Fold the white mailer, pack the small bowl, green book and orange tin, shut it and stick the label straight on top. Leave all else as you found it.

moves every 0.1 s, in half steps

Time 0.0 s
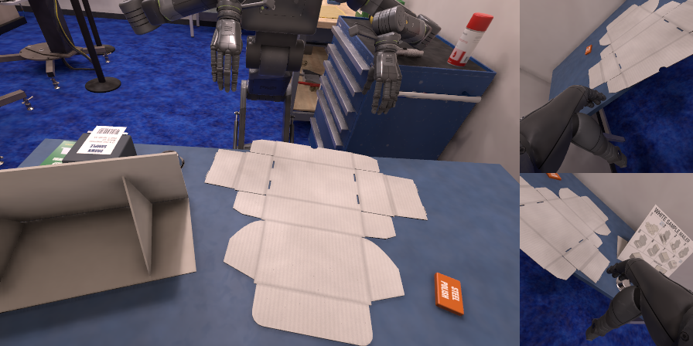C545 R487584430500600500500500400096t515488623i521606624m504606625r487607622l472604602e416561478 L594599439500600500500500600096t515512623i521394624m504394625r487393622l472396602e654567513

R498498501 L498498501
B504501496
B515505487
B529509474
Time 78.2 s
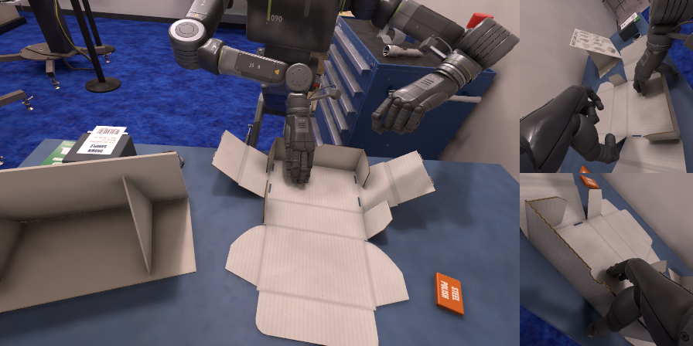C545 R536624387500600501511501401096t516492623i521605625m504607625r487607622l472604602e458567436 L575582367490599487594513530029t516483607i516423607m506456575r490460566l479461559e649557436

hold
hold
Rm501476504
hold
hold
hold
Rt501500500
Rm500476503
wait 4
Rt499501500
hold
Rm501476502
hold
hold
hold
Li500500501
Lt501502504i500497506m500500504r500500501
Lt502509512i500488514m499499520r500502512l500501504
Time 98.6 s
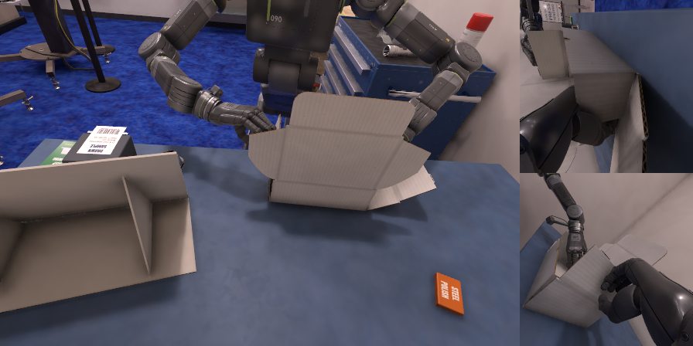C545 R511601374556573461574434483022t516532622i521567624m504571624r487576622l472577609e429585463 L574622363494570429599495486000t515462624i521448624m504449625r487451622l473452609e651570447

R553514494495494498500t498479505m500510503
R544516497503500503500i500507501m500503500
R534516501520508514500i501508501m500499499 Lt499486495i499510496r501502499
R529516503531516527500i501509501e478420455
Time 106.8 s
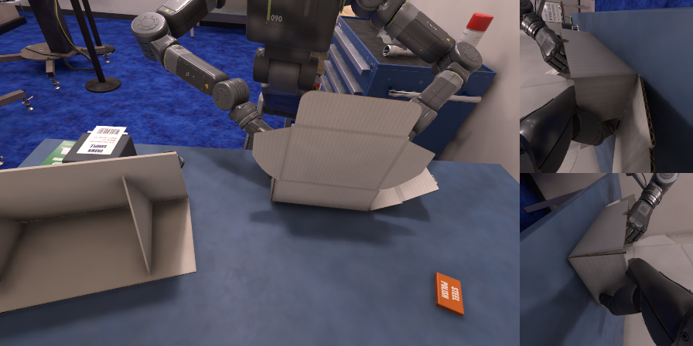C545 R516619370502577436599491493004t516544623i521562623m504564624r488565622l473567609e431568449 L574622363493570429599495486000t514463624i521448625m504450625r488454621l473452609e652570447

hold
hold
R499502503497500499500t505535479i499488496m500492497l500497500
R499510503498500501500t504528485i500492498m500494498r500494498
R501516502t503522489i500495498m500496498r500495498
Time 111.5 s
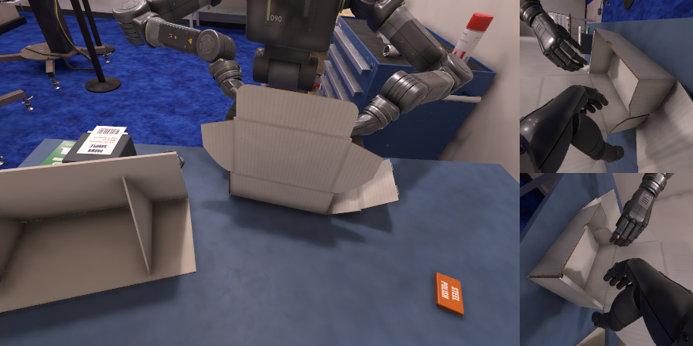C545 R496600377482582445593496464059t515511624i521585625m504584625r487584622l473585609e420562457 L551605360487576436598499478078t515501624i521408625m504408625r487408622l473409608e639573433

R535496528526556478500 L572438507549462502500
R535496528526556476500 L582452505554458502500
R533496529526556476500 L586460504556458502500
R534496531526556478500e543516472 L589466501554460502500
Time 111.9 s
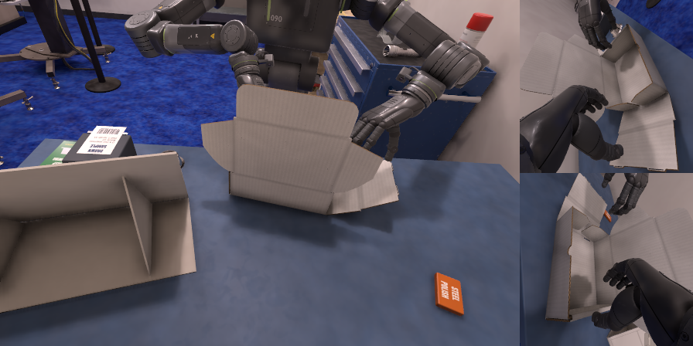C545 R504599385481595474566492425058t515511624i521583625m504583625r487584622l473585609e428568452 L570592363500596471599503512076t515499624i521408625m504408625r487407622l472406607e644564432

R532496531526556478500 L602480494539470508500
R531498529526556478500 L616496487522484514500
R529502528526556476500 L619520484506494517500
R525510523524552479500 L609540483496500518500
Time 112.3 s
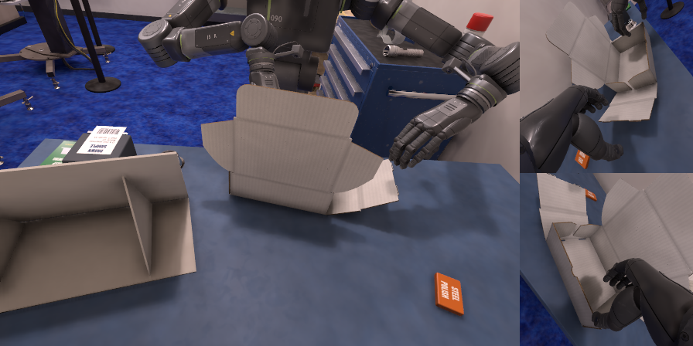C545 R512600392492600498530501405058t515511624i521583625m504583625r487584622l473585609e438572447 L593592361494599490596508527076t515499624i521408625m504408625r487407622l472406607e650560438

R521540518516536486500 L564568490495502515500e514514529
R518570510506516494500 L518584498497500510500e503520514
R513590506502504499500 L494560502e498518505
R510588503
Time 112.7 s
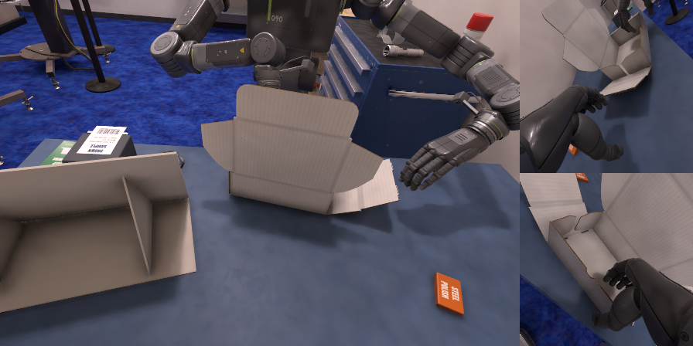C545 R516610394499600507514507401058t515511624i521583625m504583625r487584622l473585609e443580449 L602606359486598488595517526076t515499624i521408625m504408625r487407622l472406607e652563442

R505568502
R503540501
R501526502
R499522503e499504504
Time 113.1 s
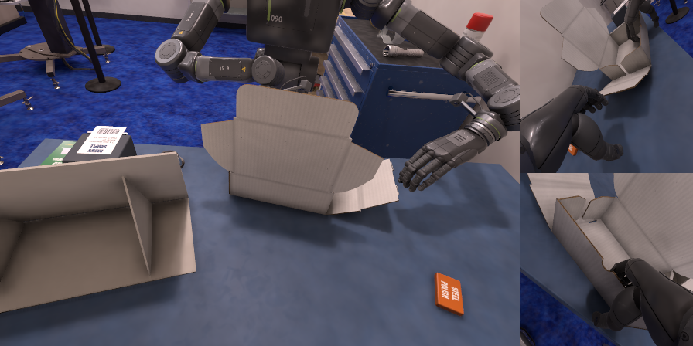C545 R517623394499600506514506401057t515511624i521582625m504583625r487584622l473585609e444584451 L601606359486598488595517526076t515499624i521408625m504408625r487407622l472406607e652563442

R498520505502500499500
Rm500500501
hold
Ri501503501
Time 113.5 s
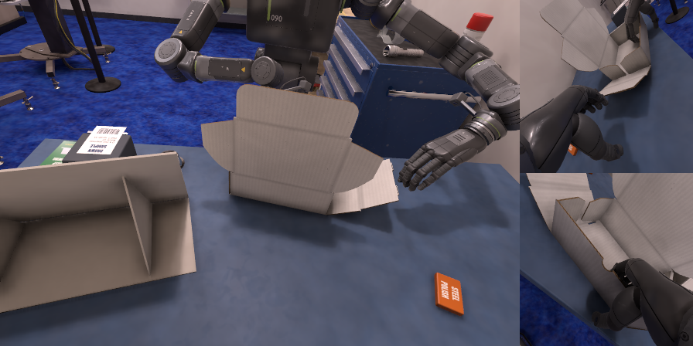C545 R517623394500600504513504401056t515510624i521581625m504582625r487584622l473585609e443584452 L601606359486598487595517526076t515499624i521408625m504408625r487407622l472406607e651563442

L493500498499502503500t500495500i500503500m500503500r500502500l501502501
Rm500501501 L468504499491508518500t500489500i500509500m500509500r500508500l501508502
Ri501504501 L439506500485514535500t500485500i500513500m500512500r500511500l500511502
Rm501501501 L422494506483514542500t500488500i500512500m500512500r500511500l500511501
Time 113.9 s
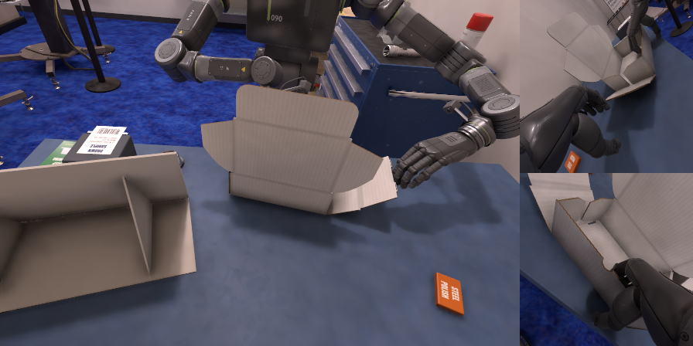C545 R517623394500600504513504401056t515511624i521581625m504582625r487584622l473585609e443584452 L593606359469593482592534518051t515486624i520423625m504418625r487417622l473416610e650567443

Ri501505500m501502501 L412480509484514539500t500496500m500505500r500506500l500504500
Ri501505500 L403478513487516534500t500498500i501501500m500504500r500505500l500503500
Ri501505500 L397480515488516532500t500498500i501502500m499500500r500504500l500503500
L397486515488516527500t501485498i500508499m500504500e464542489
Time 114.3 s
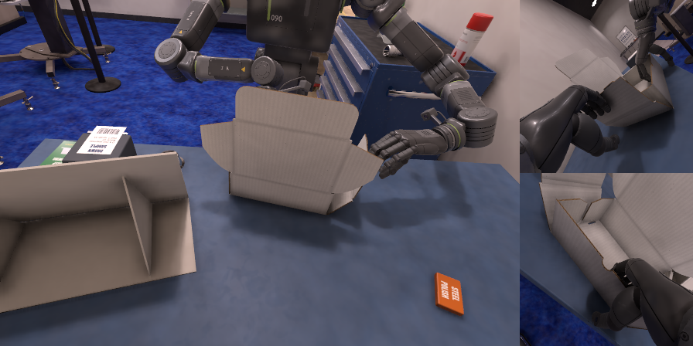C545 R517623394500600504513504401057t515511624i521582625m504583625r487584622l473585609e443584452 L572601362444580478581558504042t515482624i521426625m504423625r487423622l473421610e644577443

Ri501505500 L405490512489514523500t502473494i499514497m500507499
Ri501506501 L419500509491512516500t502475493m500508498
L431510509493512509500t499513503i500492502m500499501
L444516509t498522505i501487503m500495502
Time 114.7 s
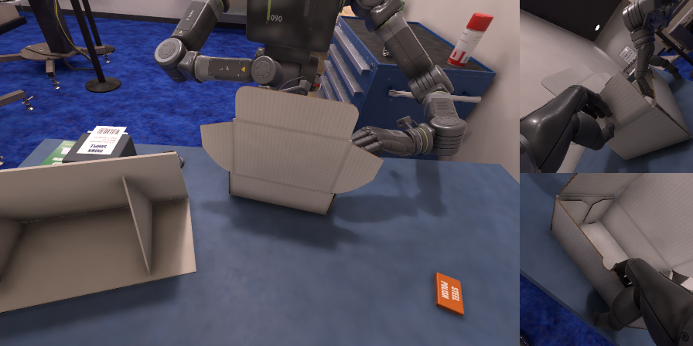C545 R517623394500600504513504401057t515511624i521582626m504583625r487584622l473585609e443584452 L555602364434572478575566493023t516469623i520433624m504428625r487424622l473422610e636585440

Rm500501501 L456518507502500495500i501487502
Ri501507500 L467518507516490480500i501490501
L471516508522484465500i501492501
L478518503502488457500i501494501
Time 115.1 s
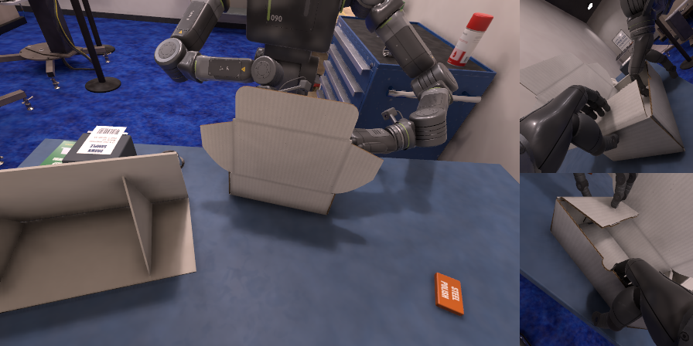C545 R517623394500600504513504401057t515511624i521582625m504583625r487584622l473585609e443584452 L549605366450584481585552505044t514482624i521422626m504425626r487424622l473422610e636582437

L483522500474496456500i500497500
Ri502508500 L487528498458506458500i500499500e511474488
L489530498455512461500t501496500i500502500m500502500r500505500l500503500
L492532494458512466500t501492499i500505499m500503499l500505500
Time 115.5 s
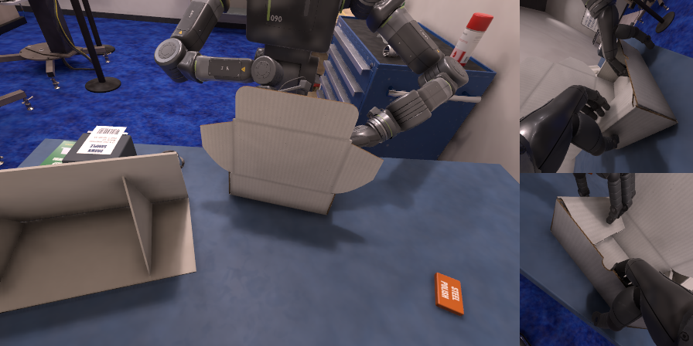C545 R517623394500600504513504401057t515511624i521582625m504583625r487584622l473585609e443584451 L548611365471587461596528492044t514482624i521420626m504425626r487425622l473423610e638577434

L495532493464512470500
Ri501507500 L496522495477508483500t501493499i500504499
L497510497i500503500m500501500r500501500l500501500
Lt501493499m500502500
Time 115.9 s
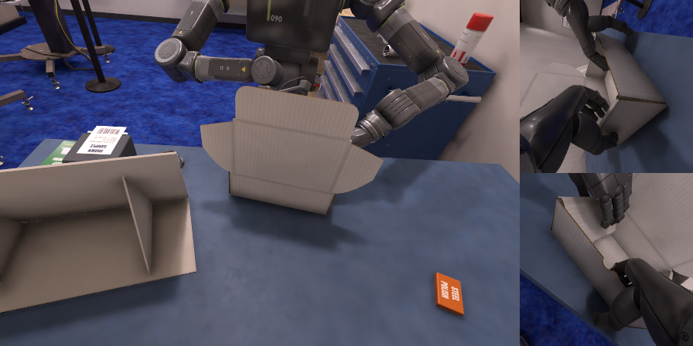C545 R517623394500600504513504401058t515511624i522584625m504583625r487584622l473585609e443584451 L548614364480582447598512482037t515478624i521424625m504428625r487429622l472427610e638577434

Ri500506500 Lt501494500m500501500l500501500
Rm500501502 Lt500496500i500501500
Ri500505500 L499506496499500498500t501492499i500503500m500501500
L504516492487504494500t501489498i500505500m500502500
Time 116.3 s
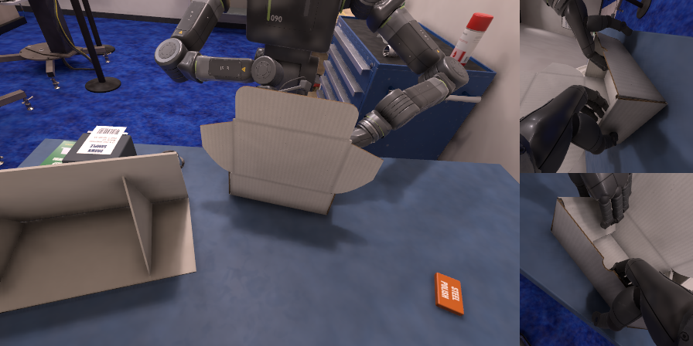C545 R518623394500600504514504401058t515511624i521585625m504583625r487584622l473585609e443584451 L548615364481582445598510482035t515477624i521425625m504429625r487430622l472428610e638577434

L507526489478506491500t501487497i500507499m500503499r500502500l500502500
Ri500503500 L507526491483504493500t501488497i500508499m500503499
L508522493495500498500t501489498i500508499m500504499r500503500l500503500
Ri500502500 L509518495501498502500t502490498i500507499
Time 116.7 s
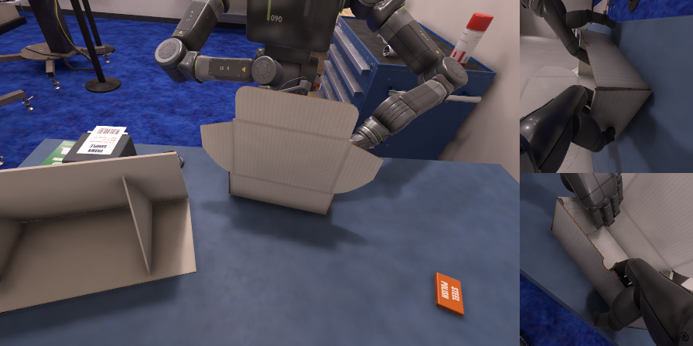C545 R518623394499600504514504401058t515511624i521585625m504583625r487584622l473585609e444584451 L550619362482576438598505479020t514468622i521431624m504433624r487432622l472430610e639578436

L507514495501500504500t502490498i500506499m500503500r500502500l500502500
Ri499501500 L508514497503500503500t502489498i500508499m500504500r500502500l500502500
L509514495503500503500t503489497i500509498m500506499r500502500
L509516495t503488497i500512498m500508498r500502500l500503500
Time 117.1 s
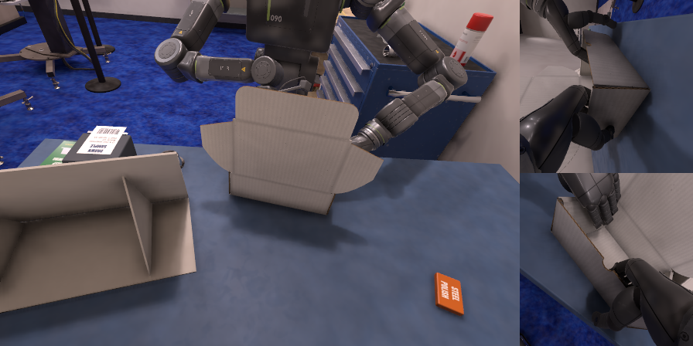C545 R518623394500600504514504401059t515511624i521585625m504583625r487584622l473585609e444584451 L551619362479575438597509478019t514465622i521430625m504432625r487434622l472432610e640578437

Ri499500500 L509516495t503487496i499513497r500502500
Ri500499500 L509516495t504487496i499514497m501509497r501505499
L509516495504498499500t504486495r501505498
Ri500498500 L509510495504498501500t504485495i500514497m501509497
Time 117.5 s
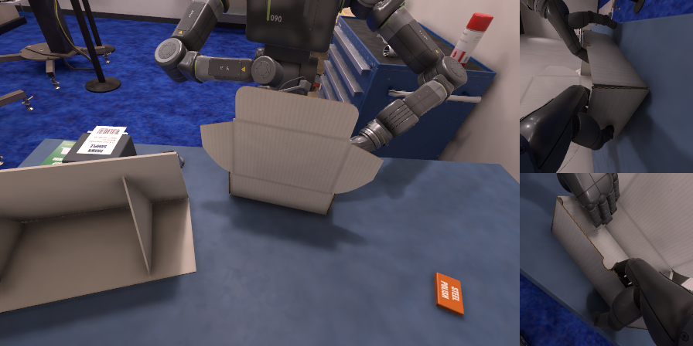C545 R517623394500600504514504401059t515511624i521585625m504583625r487584622l473585609e444584451 L551619362479576438597510478017t513465622i520431625m504433625r488436622l472435610e640578437

L509506495t505484494
Ri500497501 L509500495t505483494i500515496m500510497
L507496495502498499500
Lt504480492i500518495m500513496
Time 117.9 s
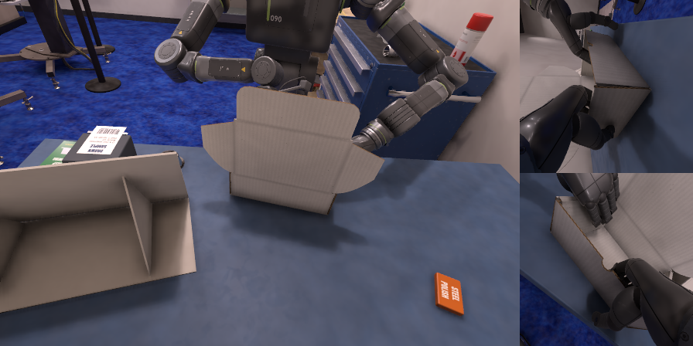C545 R518623394500600504514504401058t515511624i521584626m504582626r487584622l473585609e444584451 L552618363479576439597510478017t514465622i521432625m504434625r488436621l472435610e640578437

Ri500497500 Lt504478491l500502500
Rm500502501 L504498494t504476490i499518494m501513495
Ri499496499
Lt505475489i499519494
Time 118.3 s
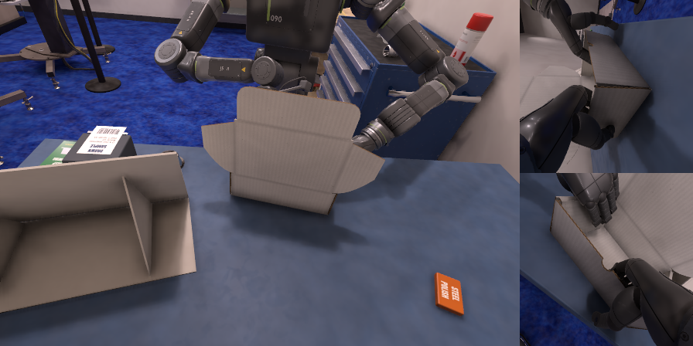C545 R518623394500600504514504401057t515511624i521584625m504583625r487584622l473585609e444584451 L552618363479576439597510478016t514465622i521432625m504434625r488436621l472436610e640577437

Lt505474488m500514494
Ri500497500
Lt505472487i499520493r500504499
hold
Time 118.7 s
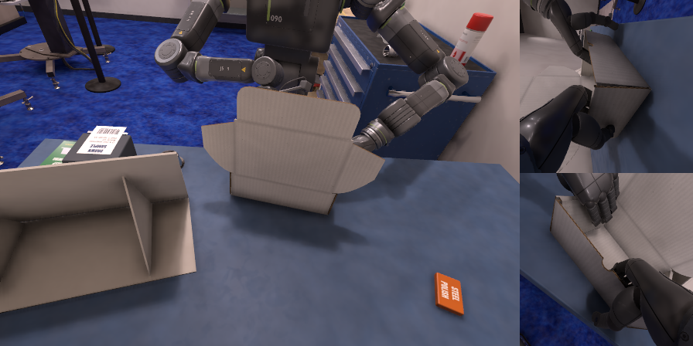C545 R518623394500600504514504401057t515511624i521583625m504583625r487584622l473585609e444584451 L552618362479576439597510478015t515464622i520433625m504435625r488437621l472437610e640577437

Rm500502502 Lt505471486i500519494
L502508495500498500500t504477490i500515495l500502500
Rm499503502 L501518496499498498500t503486495i500509498m501509497r500502499
L499522498t502493498i500505499m501507498r500501500
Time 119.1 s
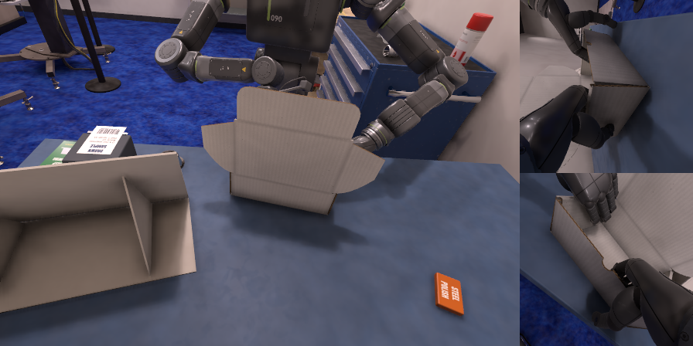C545 R518623394499600504514504401057t515511624i521581625m504584625r487584622l473585609e444584451 L552619362479575438597509479010t515462622i521437624m504437624r488437621l472438610e640578437

Ri501499501 L501524497t502496499i500503500m500506498
Lt502498500i500502500
L501522496t502499500i500501500m500505499r500501500
Ri501501500m499501501 Lt502499500m501504499
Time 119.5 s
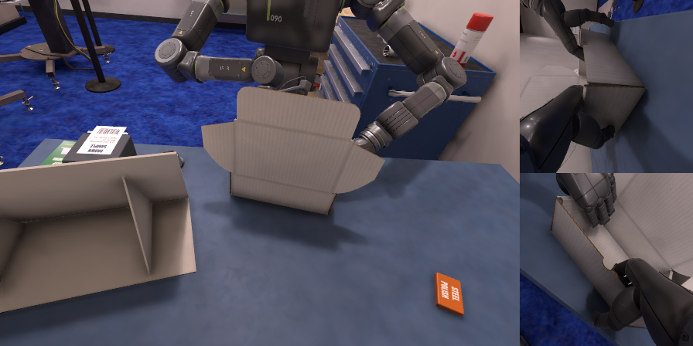C545 R518623394500600504514504401056t515511624i521580626m504584625r487584622l473585609e444584451 L552620362479575438597509479013t514465623i521436625m504438624r487437621l472438610e640578437

L503512497i500501500m501503500r499500500
Ri500502500m499501501 Lt502496499m500504499
Ri501503500 L503508497t503483494i500509498m500507498r500502500
L503504497503500501500t505469485i499517494m500512495r501504499
Ri501504500 L503500497t506465481i499520492m501514494r501505498
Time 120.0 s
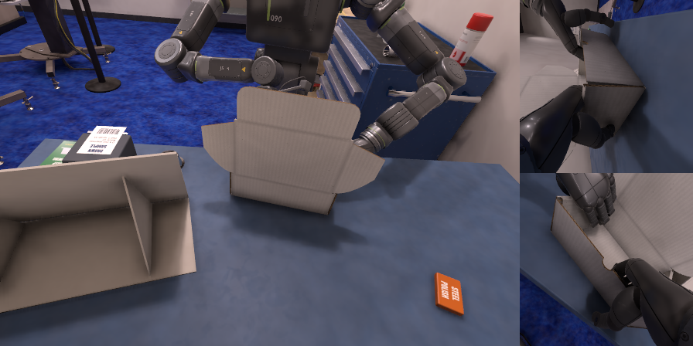C545 R518623394500600504514504401056t515511624i521580625m504584625r487584622l473585609e444584451 L552621362479576438597509479011t515463623i521437625m504437624r487438621l472438610e640579437

Rm499500502 L503494497503500501500t506465481i499520492m501515494r501506498
Ri501505500 L501490497m501514494l501505499
L498484501t505467482i500514495m500512495
Ri500505500 Lm500513495l500505499
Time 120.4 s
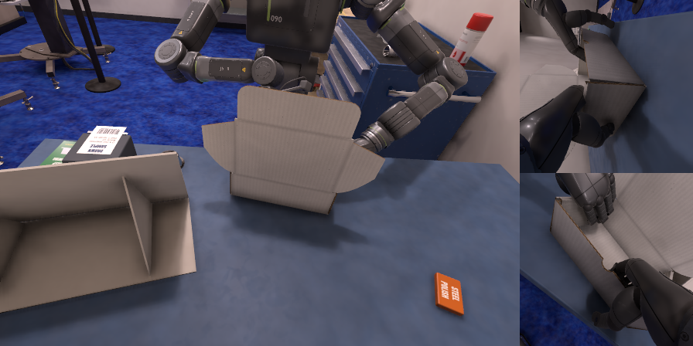C545 R518623394500600504514504401056t515511624i522582625m504582625r487584622l473585609e444584451 L553620362479577439597509478003t516461622i521443624m504442624r488440621l473439610e640578437

Ri500505500 Lt505465481i499515494l500505499
Lm501514493
Rm500502502
hold
Ri499502500
Ri499502501 Lt504466481i500514494l500505499
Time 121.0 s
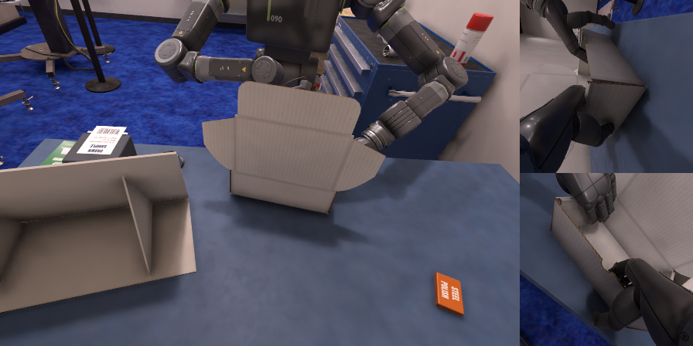C545 R518623394500600504514504401058t515511624i522584625m504582625r487584622l473585609e444584451 L552620362479577439597509478003t515461623i520443624m503442624r488440621l472440610e640578437

Rm500503502 L499498498t503473487i500510496m502512494r500503499
L499504498500498500500t501480492i501506498m502510496r500502500
Ri499501500 L499510498t501484494i500504499m502509496r500501500
Ri499500500 L500514500500498500500t500486495i500502499m501508496
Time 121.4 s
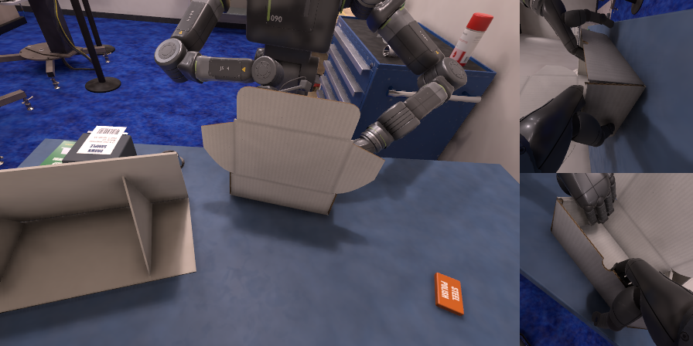C545 R518623394500600504514504401058t515511624i521585626m504583626r487584622l473585609e444584451 L552620362479576439597508478004t515461623i521443624m504442624r487440621l472440610e640578437

L500522500t500488496i500501500m500507497
Ri499499500 L500528500t500490496i501500500
Ri499498500 L500532500502498499500t500491497
L500536500
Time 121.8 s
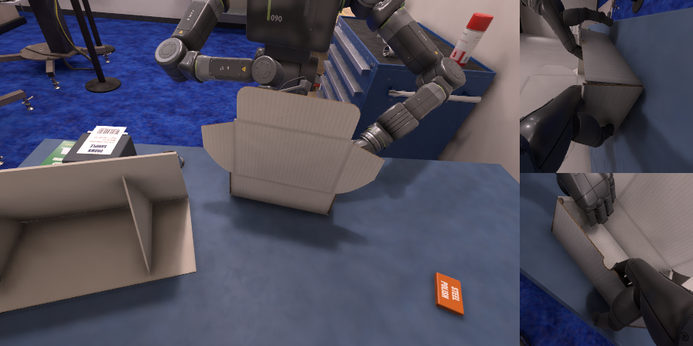C545 R518623394500600504514504401059t515511624i521586626m504584625r487584622l473585609e444584451 L552621362480576438597509479005t514462623i522442624m504442624r487440621l471440610e639579437

R494520502i500497499m500500501 L502536499t503489497i499503499m500503500l501503499
Ri500496499
hold
Ri500498500 Lt503490497l501503499
Rm500499502 L502532499t503492497i500502499m500503499l501502500
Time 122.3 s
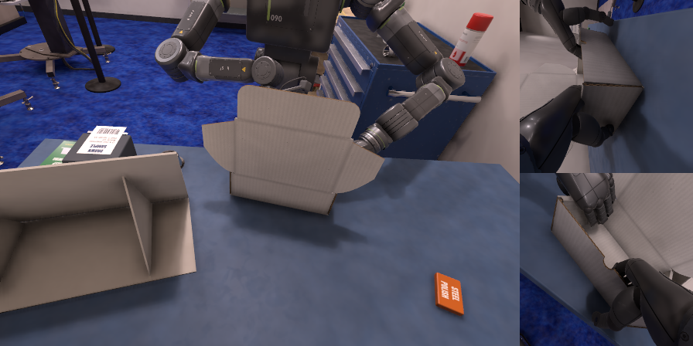C545 R518623394500600504514504401058t515511624i521582625m504584625r487584622l473585609e444584451 L552621362480576439597509479005t513462623i521442624m504442625r487440621l471440609e639579437

L502520495499502496500t501497499i500501500m500501500r500501500l500501500
L503506490499502492500t500501500i500499500m500499500r500499500l500499500
L502498489497502492500t500501500i500499500m500499500
Ri500500501 L503492490t500502500i500498500m500498500r500498500l500498500
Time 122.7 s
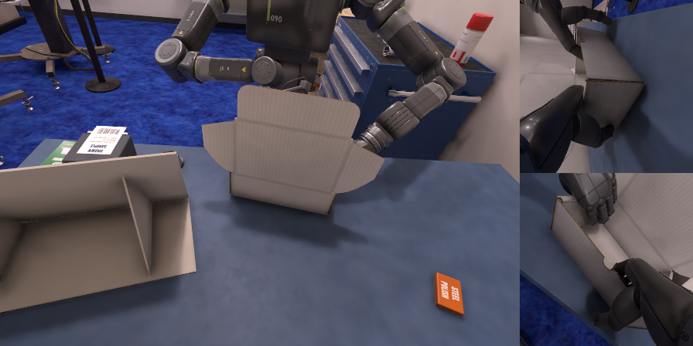C545 R518623393500600504514504401056t515511624i521581625m504583625r487584622l473585609e444584451 L552621360482577439597505478009t513463623i521440625m503439625r487439621l471438610e639578436

L501492497t500503500m500498499r500497500l500497500
L501496502499500496500t500506501i500496500m500495500r500495500l500494500
Ri501502500m500501502 L499498503498500494500t501512501i500488500m500489499r500489500l500487499
Ri501503500 L499496503500500494500t501517501i500479500m500485500r500485500l500485500
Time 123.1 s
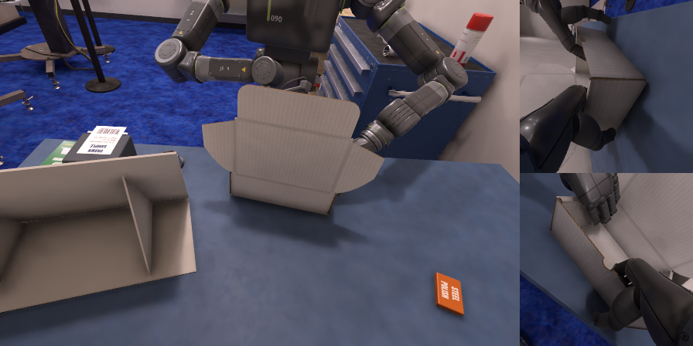C545 R518623393500600504514504401056t515511624i521581625m504582625r487584622l473585609e444584451 L553619360484576438597502478027t514473624i521430625m503430625r487429621l472428609e639578435

L498494501501500496500t501519500i500479500m500483500r500483500l500483500
Ri500503500 L498484501499500496500t501519500i500483500m501484500r500484500l501486500
Ri500503500m499501502 L496442501t501519500i500485500m501484500r500483500l501487498
Ri500504500 L498396501502498499500t501519500i500485500m500483500r500483500l501488496e511456483
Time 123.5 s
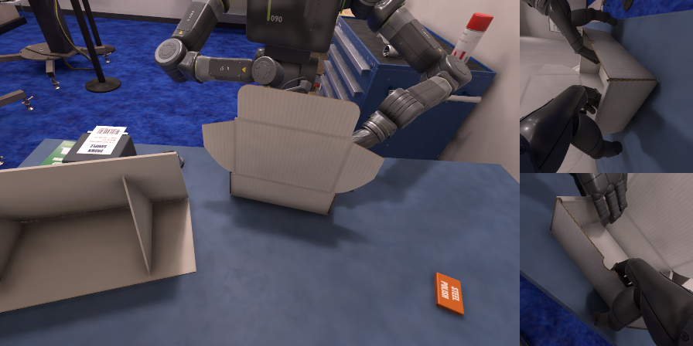C545 R518623393500600504514504401057t515511624i521582625m504582625r487584622l473585609e444584451 L553611360486576437598500478075t515497624i521406625m504409625r487407622l472408608e639575434

Rm499502502 L510394499517492507500t500518499i500489500m500483500r500486500l500488494
L527426497535484515500m500488500l499490495
L539456495548478523500i500496499r500494500l499493496
L546470492554472528500
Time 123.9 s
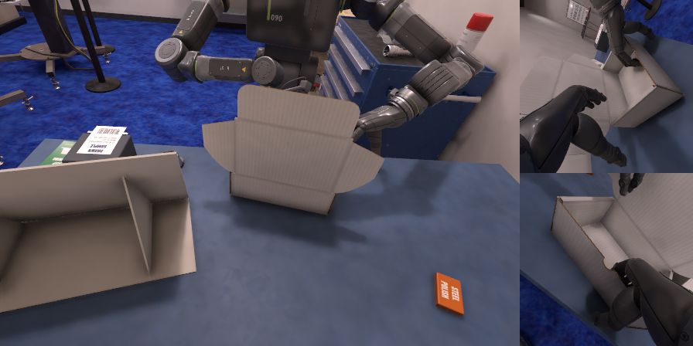C545 R518623394500600504514504401058t515511624i521584625m504583625r487584622l473585609e444584451 L559597361482589457598517493096t515512623i521396625m504394625r487394622l473399604e642568432

L550476491559472528500
L551478493559472528500i500499500l499496498
L549478494559472528500
Ri500501500 L551482493559470528500
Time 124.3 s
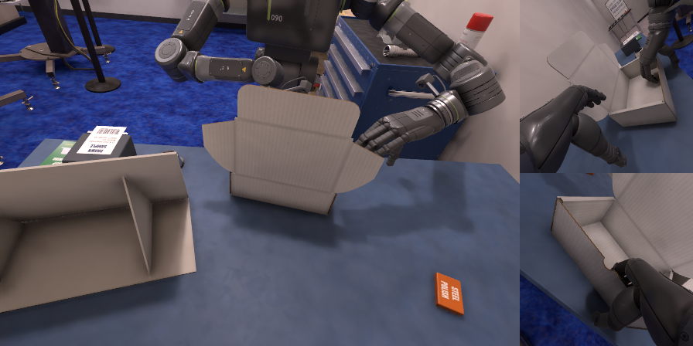C545 R518623394500600504514504401058t515511624i521584625m504583625r487584622l473585609e444584451 L568593361470595488593532520096t515512623i521394624m504394625r487393622l472397603e644566433

L551482493559470528500
L551482493559472528500
Rm500503501 L546486492559472528500
Ri500500501 L542490487556472527500
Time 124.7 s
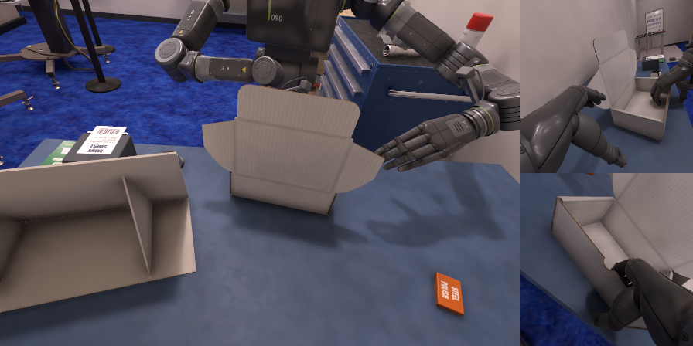C545 R518623394500600504514504401058t515511624i521584625m504583625r487584622l473585609e444584451 L580588360447582522575533557096t515512623i521394624m504394625r487393622l472395602e645566434

Rm500503502 L530498470548476523500
L515504452540480518500
Ri500499500 L503506461525490510500
hold
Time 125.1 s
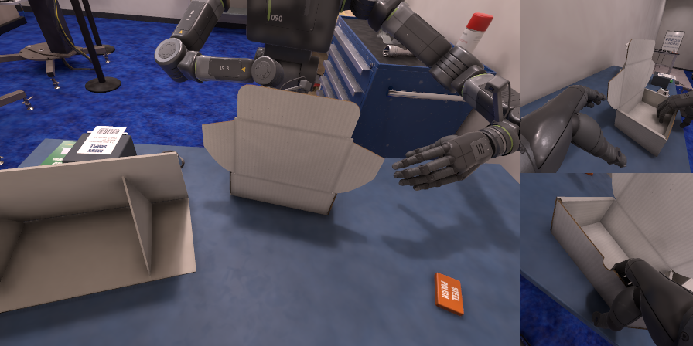C545 R518623394500600504514504401057t515511624i521584626m504583626r487584622l473585609e443584452 L583588354435568534564526572096t515512623i521394624m504394625r487393622l472395602e639567429

hold
hold
L472512469499498498500e471500472
L446526443e439502447
